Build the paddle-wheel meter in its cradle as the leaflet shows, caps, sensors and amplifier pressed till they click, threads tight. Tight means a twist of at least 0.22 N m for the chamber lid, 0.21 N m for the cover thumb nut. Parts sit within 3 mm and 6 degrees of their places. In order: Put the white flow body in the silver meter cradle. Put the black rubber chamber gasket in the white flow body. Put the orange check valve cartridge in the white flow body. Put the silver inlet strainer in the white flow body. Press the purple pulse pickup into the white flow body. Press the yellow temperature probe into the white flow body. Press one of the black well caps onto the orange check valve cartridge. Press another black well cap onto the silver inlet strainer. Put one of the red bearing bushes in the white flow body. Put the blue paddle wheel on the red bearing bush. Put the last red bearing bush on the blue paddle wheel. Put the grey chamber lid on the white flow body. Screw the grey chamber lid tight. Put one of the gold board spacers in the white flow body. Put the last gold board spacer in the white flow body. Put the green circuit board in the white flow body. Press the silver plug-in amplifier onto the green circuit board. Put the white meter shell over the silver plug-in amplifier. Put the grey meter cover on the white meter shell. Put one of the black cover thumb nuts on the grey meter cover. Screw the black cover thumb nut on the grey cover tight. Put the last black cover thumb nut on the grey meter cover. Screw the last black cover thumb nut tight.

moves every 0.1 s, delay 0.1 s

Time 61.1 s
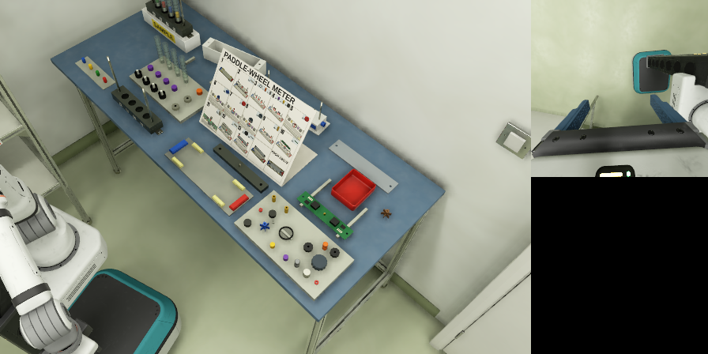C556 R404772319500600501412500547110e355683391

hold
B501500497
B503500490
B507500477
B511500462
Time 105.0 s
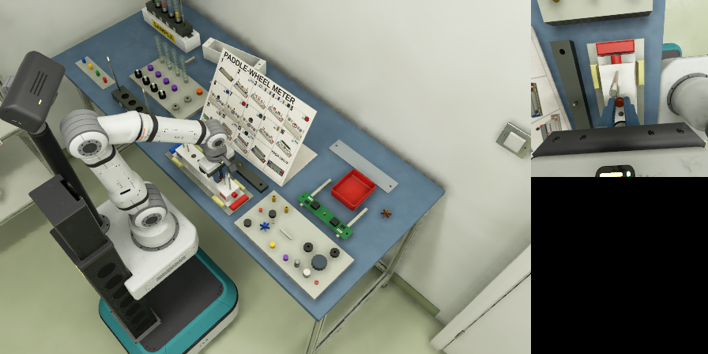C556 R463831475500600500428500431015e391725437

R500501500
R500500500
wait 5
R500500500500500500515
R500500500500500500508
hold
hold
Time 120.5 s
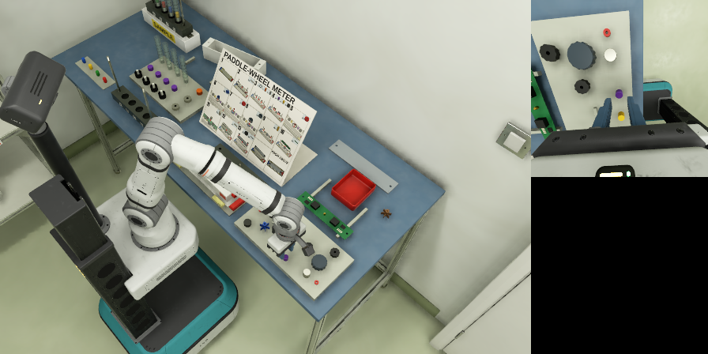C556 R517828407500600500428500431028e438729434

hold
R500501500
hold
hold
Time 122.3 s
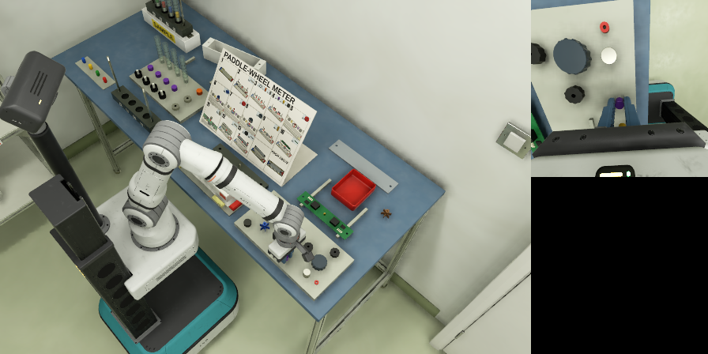C556 R517837407500600500428500431015e442731433

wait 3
R500493500
R499487500
R499481501
R497478504
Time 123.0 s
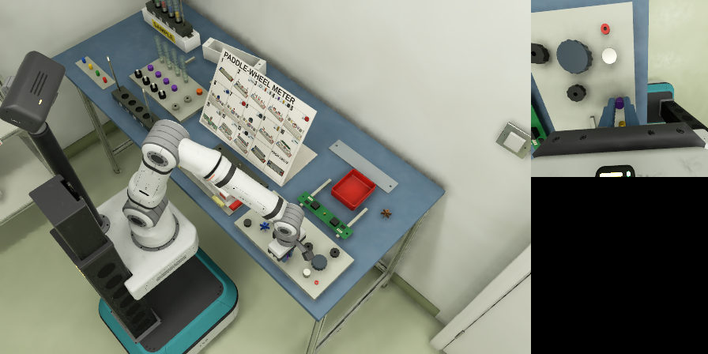C556 R517834407500600500428500431014e440730434

R490471513
R481467523
R474466532
R471468536
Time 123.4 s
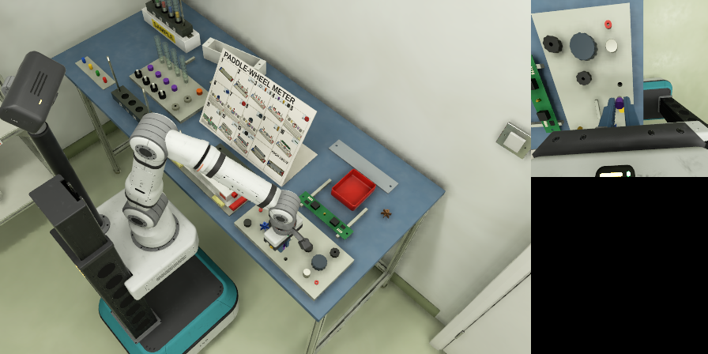C556 R513823412500600500428500431014e432727437

R469470538
R468472539
R468474540
R467476541
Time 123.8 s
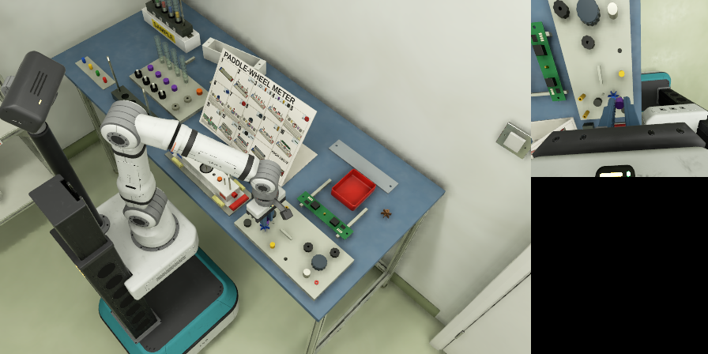C556 R501811427501600499428500431014e413724444

R466479542
R466482543
R466485544
R465488544
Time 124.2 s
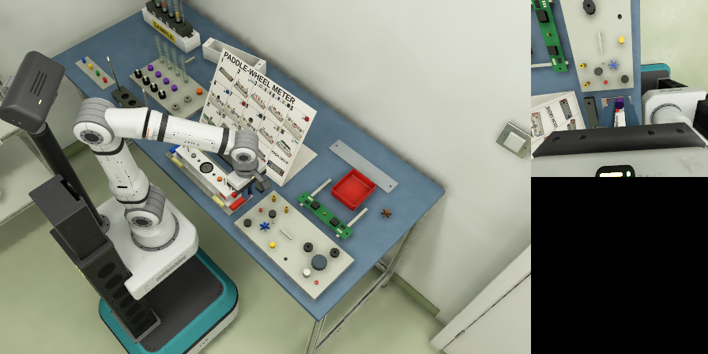C556 R487802444501600499428500431014e395725445

R464493544
R464499545
R466508544
R468518542
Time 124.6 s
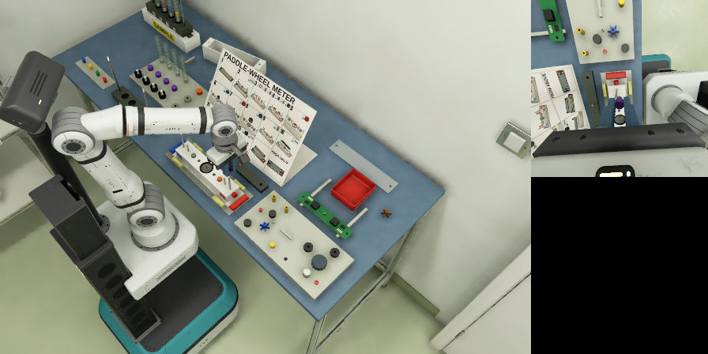C556 R472799462501600499428500431014e383727439

R472530536
R478540529
R486544519
R492542511
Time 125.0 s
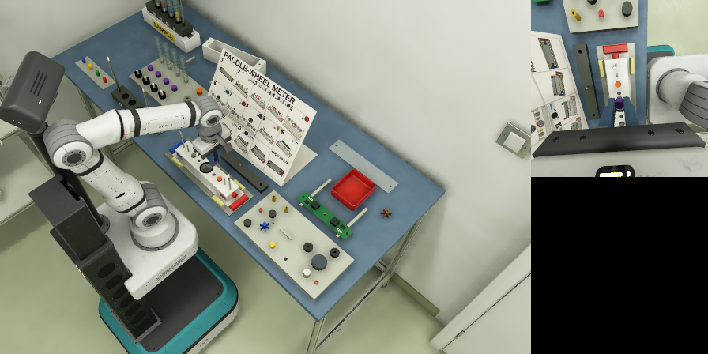C556 R460810477500600499428499431014e383728431

R496532505
R499520502501500500500
R500510500
R500505500
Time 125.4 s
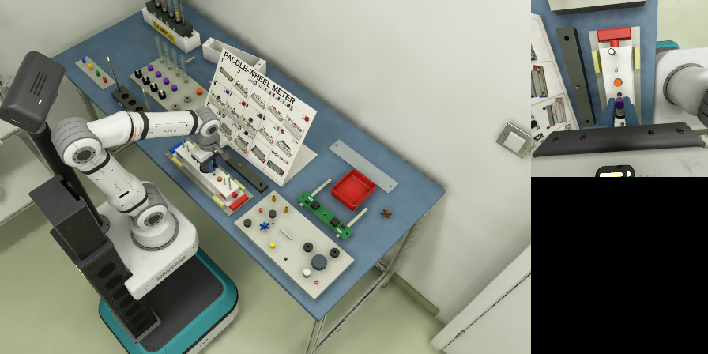C556 R458823480500600500428500431014e388727432

R500503500
hold
R500500500
hold
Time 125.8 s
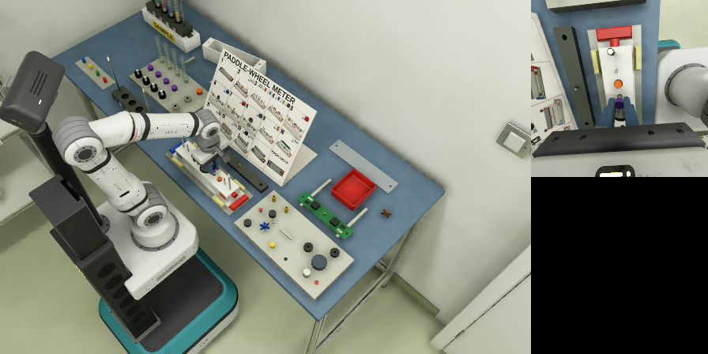C556 R458825479500600500428500431014e388727433

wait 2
R500501500
R500503500
R500505500
R500506500
R500506500
